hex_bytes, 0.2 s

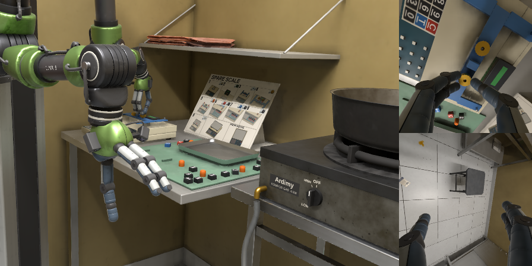R -99 275 691, 45 81 -38, 62 -59 -53, 126, tips 0 -75 146, 12 74 147, -12 74 147. L -227 308 1787, 0 100 -2, 47 1 88, 17, tips 0 18 145, 12 -16 147, -12 -17 146. Base. Camera 423, 1 21 98, 100 -5 0

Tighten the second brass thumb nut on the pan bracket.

8008008008008008000008008008008008008008008008007F47FC82A81380796AE218007F180B80080E800800806800800800800
